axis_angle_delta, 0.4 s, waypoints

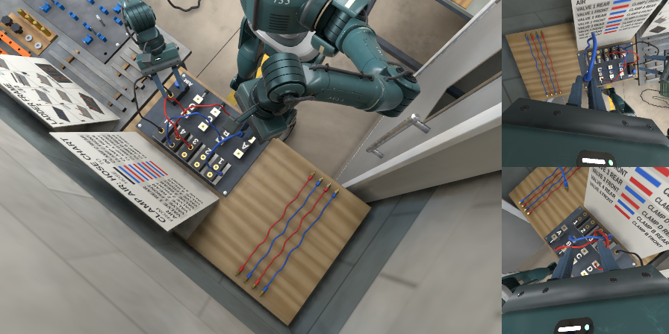R 463 -69 318, 31 53 -79, 86 -50 0, 44. L 485 227 542, 28 -16 -95, -42 -91 3, 12. Base. Camera 640 366 1208, -15 -12 -98, -62 79 0

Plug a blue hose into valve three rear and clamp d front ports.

right position: 0.0 0.0 0.0
left position: -4.2 -6.2 3.1; rotation: -0.33 -0.53 -0.78 17.5; gripper: 0.0
base: 0.0 0.0 0.0
